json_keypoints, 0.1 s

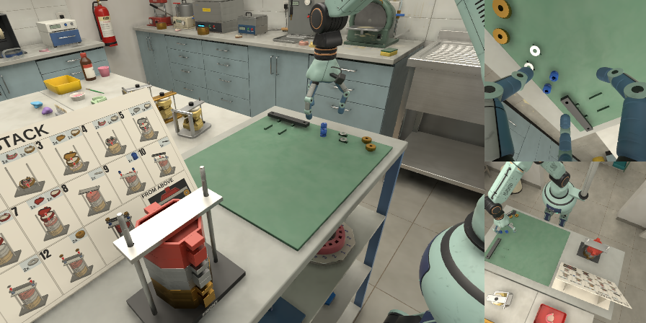R 462 -190 113, -1 0 -100, 89 46 -1, 100, tips 0 -58 147, 50 29 147, -50 29 146. Base. Camera 49 588 476, 59 -61 -53, -74 -67 -5
{"arm": {"points": [462.9, -190.1, 232.9, 408.8, -217.2, 113.2, 515.0, -162.3, 112.6], "thumb": [0.0, -58.2, 146.6], "index": [49.6, 28.8, 146.9], "middle": [-50.0, 29.1, 146.2]}, "base": [0.0, 0.0, 0.000]}

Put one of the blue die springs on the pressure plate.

{"arm": {"points": [471.5, -237.9, 213.9, 413.8, -253.9, 94.0, 528.9, -222.3, 93.8], "thumb": [0.0, -57.9, 146.6], "index": [49.9, 28.9, 146.9], "middle": [-50.3, 29.3, 146.1]}, "base": [-0.1, 0.0, 0.000]}
